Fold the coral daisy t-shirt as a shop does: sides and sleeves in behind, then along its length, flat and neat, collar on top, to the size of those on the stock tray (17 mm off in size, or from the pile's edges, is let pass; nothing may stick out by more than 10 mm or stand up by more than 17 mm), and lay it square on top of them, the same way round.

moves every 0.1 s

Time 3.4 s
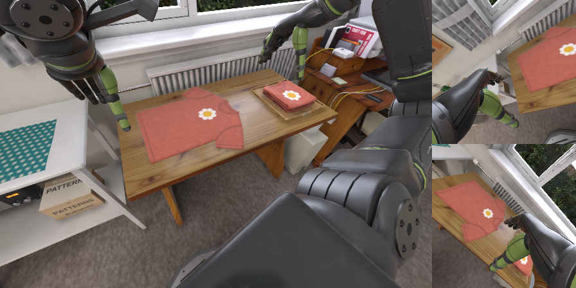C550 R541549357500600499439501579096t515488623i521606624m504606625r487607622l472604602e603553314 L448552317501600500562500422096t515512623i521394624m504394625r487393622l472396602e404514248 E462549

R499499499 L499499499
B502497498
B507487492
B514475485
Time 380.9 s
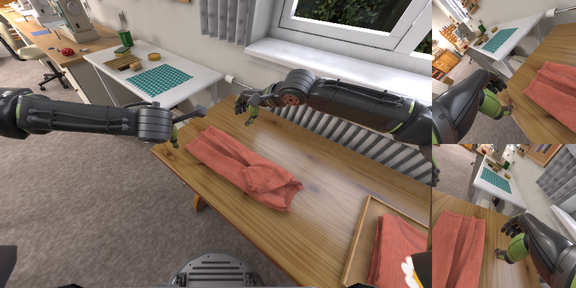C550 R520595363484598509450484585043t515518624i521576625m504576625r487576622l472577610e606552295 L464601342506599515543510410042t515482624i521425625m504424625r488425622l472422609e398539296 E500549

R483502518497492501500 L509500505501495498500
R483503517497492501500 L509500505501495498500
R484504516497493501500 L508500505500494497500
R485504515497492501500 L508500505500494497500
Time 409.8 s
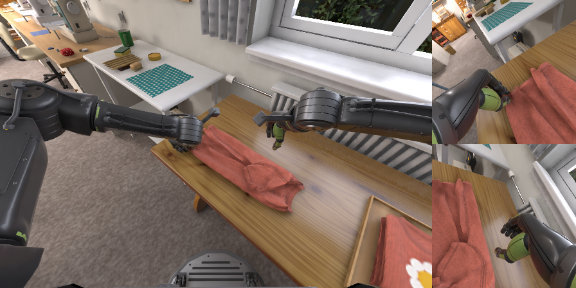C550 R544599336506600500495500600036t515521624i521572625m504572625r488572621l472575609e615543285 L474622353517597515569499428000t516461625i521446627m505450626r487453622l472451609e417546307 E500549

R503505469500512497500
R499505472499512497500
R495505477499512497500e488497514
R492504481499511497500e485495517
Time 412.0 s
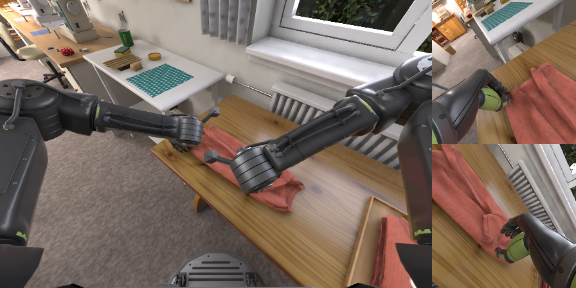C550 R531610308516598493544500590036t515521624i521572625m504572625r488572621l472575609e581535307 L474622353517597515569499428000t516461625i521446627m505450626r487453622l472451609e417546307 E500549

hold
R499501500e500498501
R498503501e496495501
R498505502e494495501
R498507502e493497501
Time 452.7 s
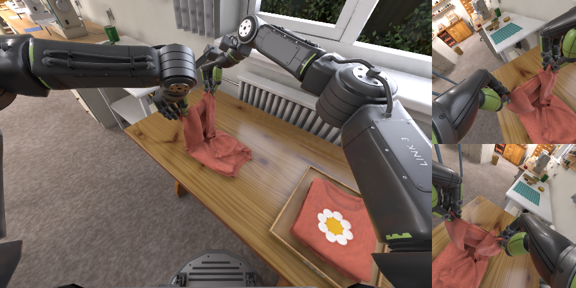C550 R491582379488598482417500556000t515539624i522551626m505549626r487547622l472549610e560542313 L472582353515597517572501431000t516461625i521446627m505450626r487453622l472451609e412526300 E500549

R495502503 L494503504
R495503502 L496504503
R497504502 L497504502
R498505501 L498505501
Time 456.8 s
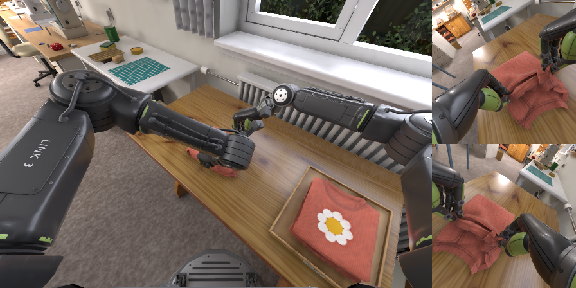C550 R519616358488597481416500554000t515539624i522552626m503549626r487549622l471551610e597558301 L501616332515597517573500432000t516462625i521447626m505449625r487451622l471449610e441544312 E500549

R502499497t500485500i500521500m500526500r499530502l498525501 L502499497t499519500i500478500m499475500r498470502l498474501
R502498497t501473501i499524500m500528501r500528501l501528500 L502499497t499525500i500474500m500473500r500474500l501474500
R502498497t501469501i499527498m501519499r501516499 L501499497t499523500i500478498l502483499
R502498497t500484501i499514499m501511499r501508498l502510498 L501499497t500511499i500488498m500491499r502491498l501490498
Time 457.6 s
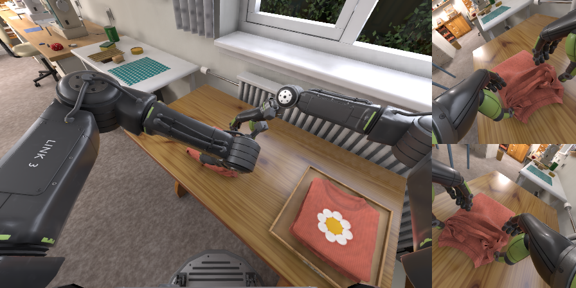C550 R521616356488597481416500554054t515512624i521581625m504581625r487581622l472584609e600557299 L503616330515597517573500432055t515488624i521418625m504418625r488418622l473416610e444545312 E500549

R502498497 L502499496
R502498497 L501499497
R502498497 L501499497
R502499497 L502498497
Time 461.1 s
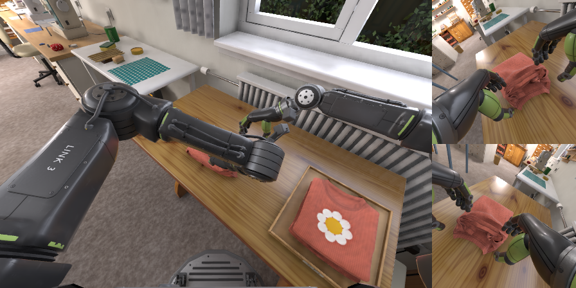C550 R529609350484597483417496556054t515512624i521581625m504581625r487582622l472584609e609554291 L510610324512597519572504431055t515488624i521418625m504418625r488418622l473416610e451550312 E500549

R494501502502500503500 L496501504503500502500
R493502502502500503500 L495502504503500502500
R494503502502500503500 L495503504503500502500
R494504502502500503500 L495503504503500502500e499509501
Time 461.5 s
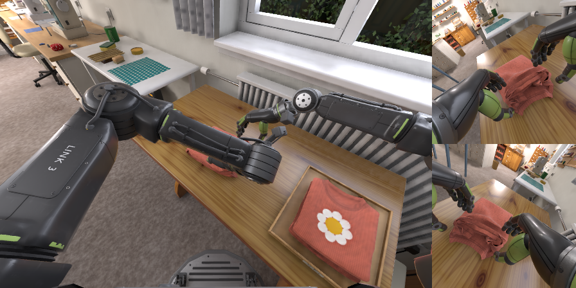C550 R526611351479597486417490555054t515512624i521581625m504581625r487582622l472584609e609556292 L508611327509597524572510431055t515488624i521418625m504418625r488418622l473416610e451550312 E500549

R495504502502500503500 L496504503503500503500e501512501
R496505501502500503500e500506499 L497506502503500503500e502512500
R498506500502500503500e501508498 L499507501503500502500e502511500
R499507500502500502500 L499507500502500502500e504512499
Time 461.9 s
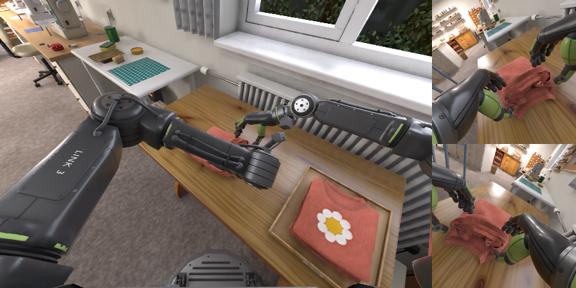C550 R525614352474596489418485555054t515512624i521581625m504581625r487582622l472584609e609559291 L507614328505596528571516432055t515488624i521418625m504418625r488418622l473416610e452555312 E500549

R500510499501500502500 L499509499502500502500e503514499
R499508499502500502500 L499508500e502511499
R499509499 L499509500e501509499
R499508499 L499508500e501508499
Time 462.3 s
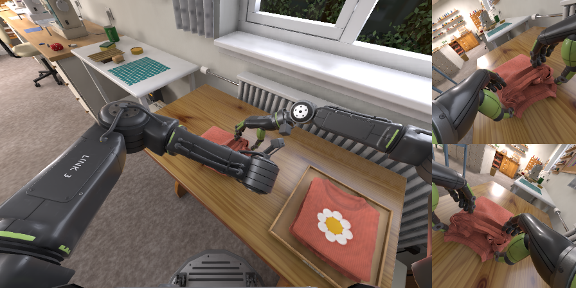C550 R524618352472596491418482555054t515512624i521581625m504581625r487582622l472584609e609562291 L507618329504596529571518432055t515488624i521418625m504418625r488418622l473416610e452560312 E500549

R499508499 L499508499501500500500e501508499
R499508499 L499508499e500509499
R499506499 L499506499e500507499
R499505499 L499506499e499508499
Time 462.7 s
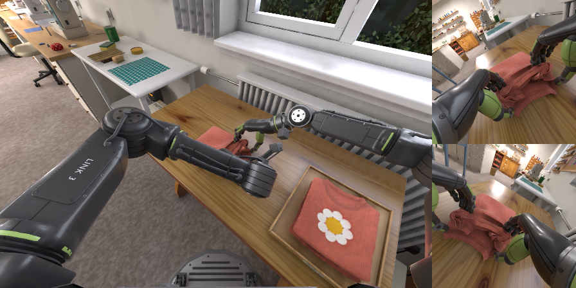C550 R524621352472596490418482555054t515512624i521581625m504581625r487582622l472584609e609564291 L507621328504595529571518432055t515488624i521418625m504418625r488418622l473416610e452563311 E500549

R499504499 L499505499
R499503500 L499503500
R499502500
R499500499 L499500499
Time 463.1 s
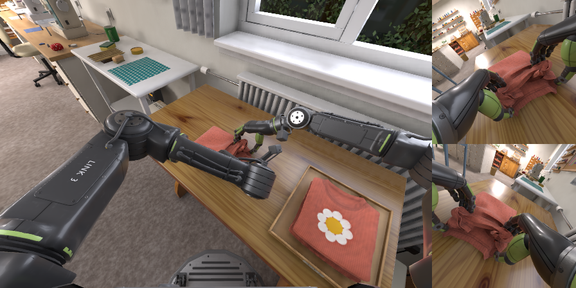C550 R524623352472596491418482555054t515512624i521581625m504581625r487582622l472584609e608565291 L507623329504595530571518432055t515488624i521418625m504418625r488418622l473416610e452565311 E500549

hold
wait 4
R499500499 L499500499
R499501500 L499501500
R499501500 L499501500499500500500e498507499
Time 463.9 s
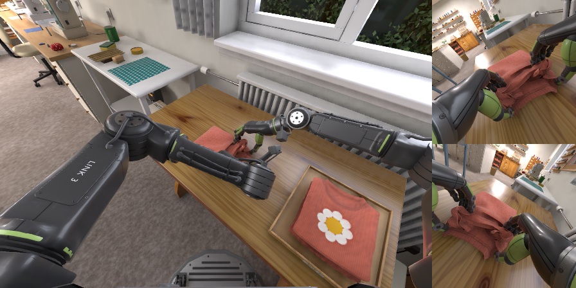C550 R524624352472596491418482555054t515512624i521581625m504581625r487582622l472584609e608565291 L507624329504596529571518432055t515488624i521418625m504418625r488418622l473416610e452565311 E500549

R499501499 L499501500e499506499
R499501499499500499500 Le499501500
L499500499
hold
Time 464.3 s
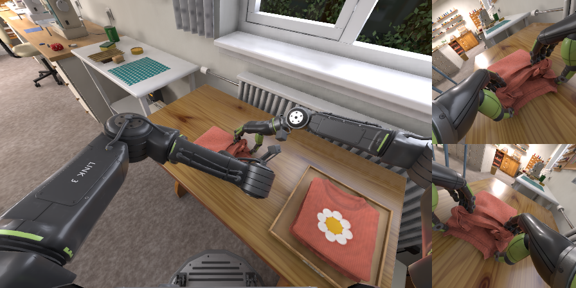C550 R524624352473596490418483555054t515513624i521581625m504581625r487582622l472584609e608565291 L507624329504596529571518432054t515488624i521418625m504418625r488418622l473416610e452566311 E500549

R499500499
hold
Rt500505500i500495500m500495500r500495500l500495500 Lt500495500i500505500m500505500r500505500l500503500
R498500500 L498500500
Ri500495500m500495500r500495500l500495500 L498500501t500495500i500505500m500505500r500505500l500503500
R498500500t500504500i500495500m500495500r500495500l500495500 L498500501t500496500i500505500m500505500r500505500l500503500
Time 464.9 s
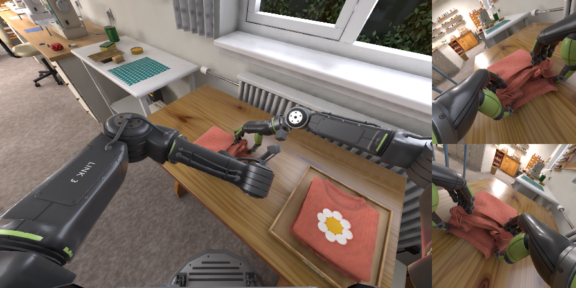C550 R524624352473596490418483555045t515517624i521576625m504577625r487576622l472578609e608565292 L507624329504596529571518432045t515483624i521424625m504424626r488424622l473420610e451566311 E500549

R498500500t500504500i500495500m500495500r500495500l500495500 L498500500t500496500i500505500m500505500r500505500
R497500500t499504500i500495500m500495500r500495500l500495500 L498500500i500505500m500505500r500505500l500503500
Rt499504500i500495500m500495500r500495500l500495500 L498500500t499496500i500505500m500506500r500505500
R498499500t500505500i500495500m500495500r500495500l500495500 L498500501t499496500i500505500m500506500r500505500l500503500
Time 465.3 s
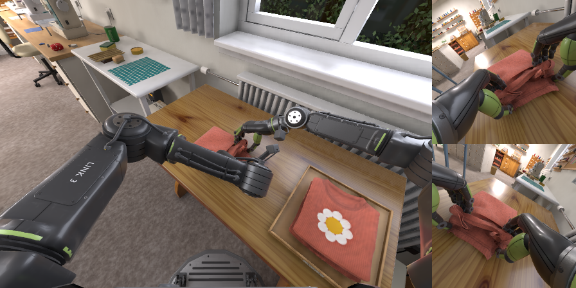C550 R523624353473596490418483555036t515520625i521571626m504572625r487571622l472572609e607565292 L506624329504596529571518432036t516480624i521429625m504428626r488429622l473423610e451566311 E500549

R498500500t500505500i500495500m500495500r500494500l500495500 L498500501t499496500i500505500m500506500r500505500
R498500501t500505500i500494500m500495500r500494500l500495500 L498500500t500496500i500505500m500506499r500505500l500503500
Rt500505500i500494500m500495500r500494500l500495500 L498500500t500495500i500506500m500506499r500505500l500503500
R499500500t500505500i500494500m500495500r500494500l500495500 L498500500t500495500i500506500m500506500r500505500l500503500
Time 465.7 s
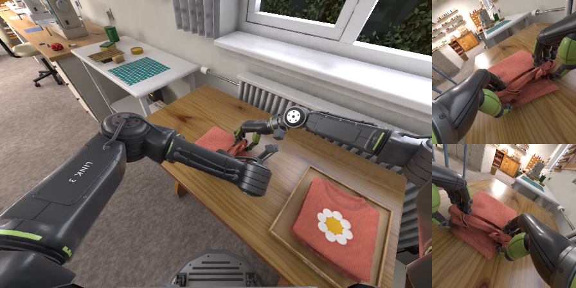C550 R523624353473596490418483555025t515525625i521565626m504567626r487563622l472566609e607565293 L506624330504596529571518432026t515476625i521435626m504434625r488436622l473426610e450566311 E500549

R498500500t500506500i500493500m500495500r500494500l500495500 L498500500t500495500i500506500m500505500r500505500l500503500
R498500500t500506500i500493500m500494500r500494500l500495500 L498500500t500495500i500507500m500506500r500505500l500504500
R498501500t499507499i500492499m500494499r500494500l500495500 L498501500t500494499i500507499m500506499r500505500l500504500
R498501500t499508499i500492499m500494499r500494499l500495500 L498501500t499494499i500508499m499506499r500506500l500505500
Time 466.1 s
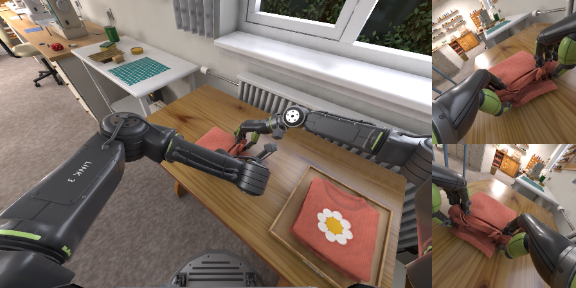C550 R522624354473596490418482555014t515530625i521557626m504561625r487555622l472558609e606565293 L505624331503596529571518432017t516472625i521441626m504440626r488442622l473431610e450566311 E500549

R499501500i500492499m500494500r500493499l501495500 L498501500t499494499i500508499m499506499r500506500l500506500
R499501500t500503499i500492499r500494500l501495500 L498501500i499508499m500506500r500506500l500506500
R498501500t500502499i500496499m500495500r500495500l500495500 Lt500499500i499504499m500506500r500506499l500506499
R498502500m500494500l500495500 L498502500t500496499i499505498m500502499r500505499l500509500
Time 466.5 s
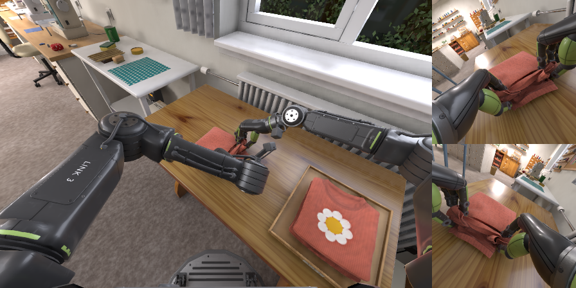C550 R521624355473596490418482555010t515529625i521552626m504556626r487549622l472552609e606566294 L504624331503596529571518432014t515473625i521445627m504444627r487449622l472439609e449566311 E500549

R498502500m500494500l500496500 Lt501479494i499513495m500506497r500504499l500512500
R499502500m500494499 L498502500t503463485i498521491m501509495
R499502500t501522494i499489496m500496497 L498502500t505456478i498526487m501512494
Rt503537485i498481491m500492495
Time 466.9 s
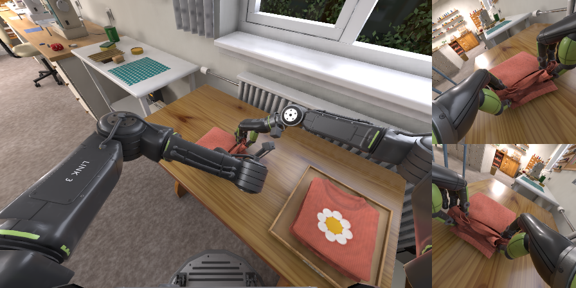C550 R521623355473596490418483555006t515530625i521550626m504552625r487548622l472549609e605566294 L504624332504596529571518432007t516467624i522446626m504445625r487451622l472450609e448566311 E500549

Rt506547476i497475487m500490494 Lt505459478i496527487m501512494r500502500l500501500
Lt505459478i497528487
Lt505458478i497529486m500513494
Rt505544476i496473485m502489494
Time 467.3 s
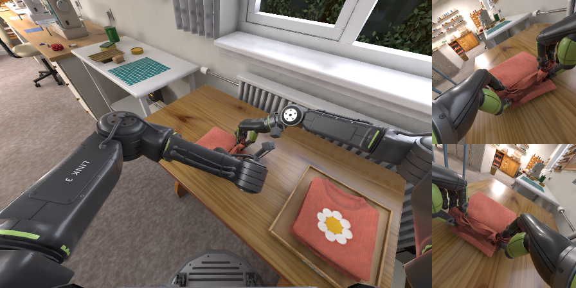C549 R521623355473596490418483555004t516533624i521551626m502552624r487548622l472549609e605566294 L504624332504596529571518432006t516467624i522447627m503446625r487452622l472451610e448566312 E500549

Lt505457477i496529485m500514494
Lt505456477
Ri496473486
Lm504513494
hold
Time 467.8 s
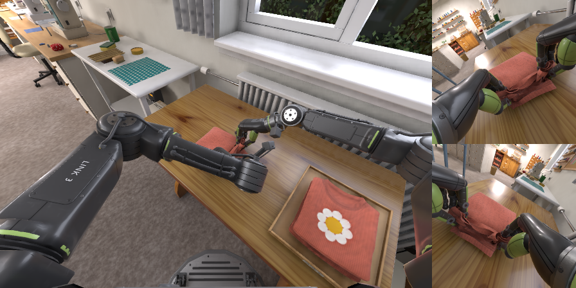C549 R521623355473596490418483555004t516533624i522552626m501551624r487548622l472549609e605566294 L504624332504596529571518432006t516467624i522447627m501447625r487452622l472451609e448566312 E500549

R500500500t505544476 L498501498499500499500
R499497500 L498497499
R498493501499501498500 L498494500498500499500m502514493
R498489501i496472485 L497490500498500498500
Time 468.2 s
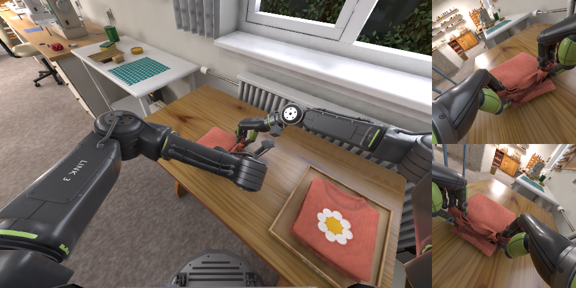C550 R521623355473596490418483555003t516533624i522552626m501551624r487548622l472549609e605564295 L504623332504596528571517432005t516467624i522447627m503447626r487452622l472451609e447565312 E500549

R497486501499500498500 L496487500498500498500t505455476
R496485501499500498500 L496486501499500498500
R496485501499500498500 L496485501498500498500
R495484502498500497500 L495485502498500498500e492483502
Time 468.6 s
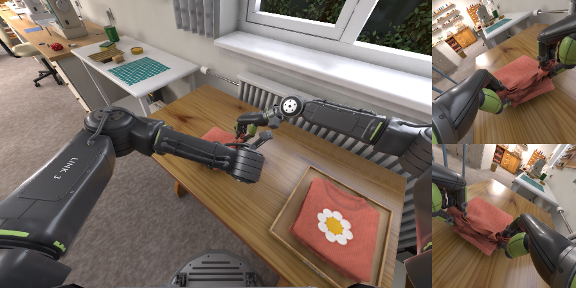C550 R520617356477596488418487556003t516533624i522552626m501551624r487548622l472549609e604561296 L502617332508597525572512431005t516467625i522446627m501448626r487452622l472451609e443562312 E500549

R495484503498500497500 L495485502498500498500m504514493e493480502
R495485503499500498500e493488506 L495486502498500498500e493481502
R495487502499500498500 L495487502498500498500e492484501
R495487502499500498500 L495488502498500498500e493485500
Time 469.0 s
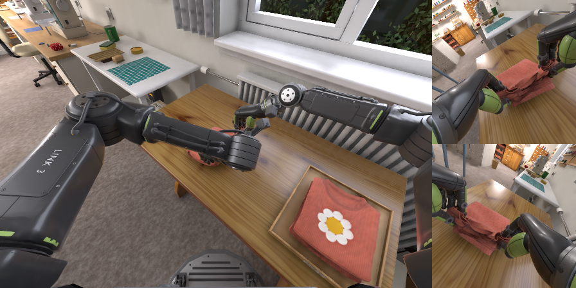C550 R518610357480597486418492556003t516533624i522552626m501551624r487548622l472549609e601555298 L501610333510597522572508431005t516467625i522447627m503447626r487453622l472451609e440553312 E500549

R496490501498500498500e496494502 L496489502e494487500
R496490502e494494505 L497491502499500499500e495487500
R497497501499499499500 L497497500499500499500e495495500
Le498498499
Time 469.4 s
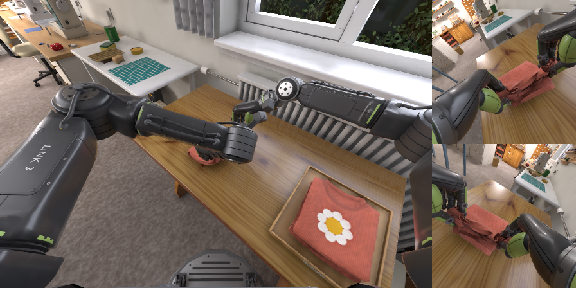C550 R517609358482597483417495556003t516533624i522552626m501551624r487548622l472549609e599554300 L499609334512597520572505431005t516467625i522447627m503447626r487453622l472451609e438551312 E500549

R499498499
hold
L500496500
hold
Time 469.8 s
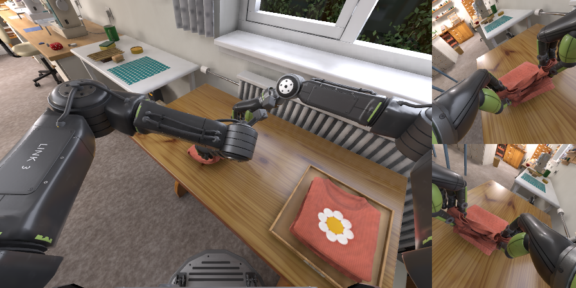C550 R517607358482597483417494555003t516533624i522552626m501551624r487548622l472549609e599553300 L499607334512597521572505431005t516467625i522447627m503447626r487453622l472451609e438548312 E500549

hold
R499500499
hold
hold
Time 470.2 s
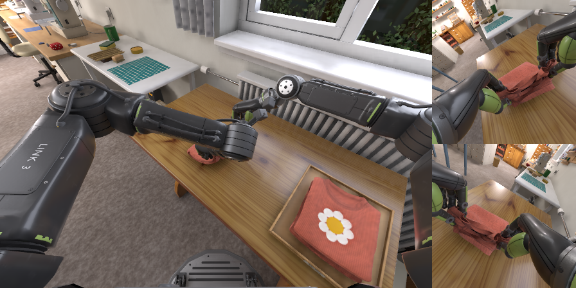C550 R517607358482597483417494556003t516533624i522552626m501551624r487548622l472549609e599554300 L499607334512597520572505431005t516467625i522447627m503447626r487453622l472451609e438548312 E500549

hold
R498495501 L498496500
R496492502500500499500 L496493501
R495490502 L494491503500500499500
R495490503 L494490503
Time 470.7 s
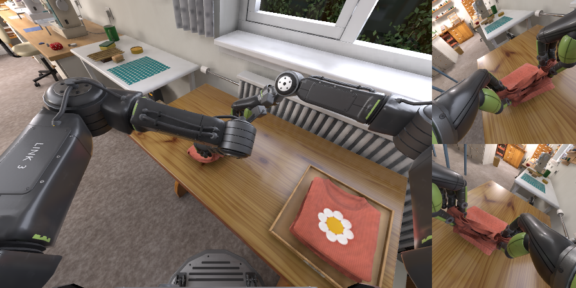C550 R516605359483597483417495555003t516533624i522552626m501551624r487548622l472549609e598552301 L498605335513597520572505431005t516467625i522447627m503447626r487453622l472451609e437547312 E500549

R494489503499500499500 L494489503499500499500
R494488503 L494489503
R494487503 L494488503e492490499
R494486503500500499500 L494487503499501499500e493485498
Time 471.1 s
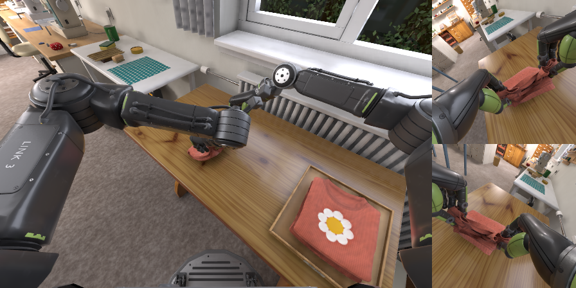C550 R514601361484597482417496556003t516533624i522552626m501551624r487548622l472549609e595551302 L496601337514597520572504431005t516467625i522447627m503447626r487453622l472451609e434545311 E500549

R494486503499500499500 L494486503e493478496
R495487502499500498500 L494487502499500499500e494477495
R495484502499500498500 L495484502499500498500e494479495
R495483502 L495484502499500498500e493482495
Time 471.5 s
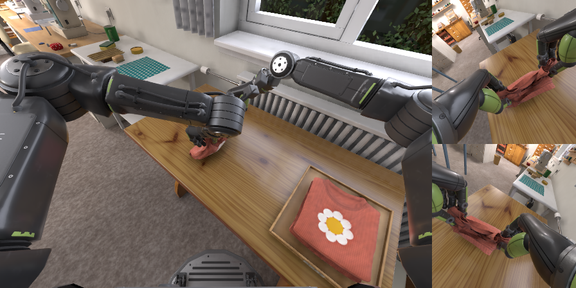C550 R512595362486597481417499556003t516533624i522552626m501551624r487548622l472549609e591547304 L494595338516597518572501431005t516467625i522447627m503447626r487453622l472451609e431536309 E500549

R496484501499501499500 L495484501499500499500e492489496
R497483499498501498500 L495483501498501499500e491492496
R496481498498501498500 L494482500498501498500e489493496
R496481498498502498500 L494481500498502497500
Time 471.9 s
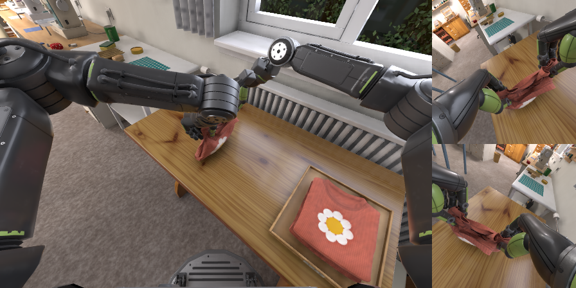C550 R510589362488597479418502557003t516533624i522552626m501551624r487548622l472549609e589543305 L492589339518597516571498430005t516467625i522447627m503447626r487453622l472451609e427531307 E500549

R496481497498502497500 L494481499498503497500
R496482496498502497500 L493483498498503498500
R496484495498503498500 L493485498498503498500
R497486495498504498500 L494486498498503498500
